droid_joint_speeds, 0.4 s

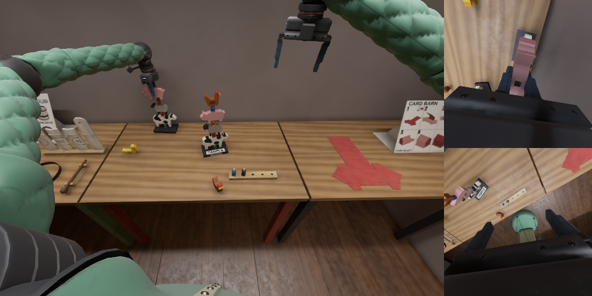R joints 91 26 -66 97 -86 114 -108, 762 -28 545, 0 0 -100, 0 -100 0, 110. L joints 98 58 -107 66 98 -82 111, 896 666 283, 0 0 -100, 97 25 0, 24. Torso joints 758. Base. Camera 145 29 739, 68 21 -70, 30 -96 0

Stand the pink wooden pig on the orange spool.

[0.00, 0.00, 0.00, 0.00, 0.00, 0.00, 0.00, 0.00, -0.02, -0.02, 0.00, -0.05, 0.01, 0.00, -0.02, 1.00, 0.000, 0.000, 0.000, 0.000]
